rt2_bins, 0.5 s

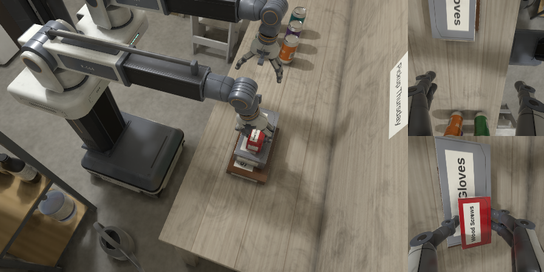R 750 -152 1028, 29 14 -95, 96 -1 29, 45, tips 0 -35 145, 12 28 146, -12 27 146. L 688 80 1076, 0 0 -100, -100 1 0, 126, tips 0 79 143, 12 -78 144, -12 -78 144. Camera 737 -637 1806, -17 47 -87, 94 34 0

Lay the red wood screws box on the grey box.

0 128 128 127 128 128 128 171 128 102 137 128 149 134 128 147 135 128 128 128 128 128 128 0 128 128 128 128 128 128 128 128 128
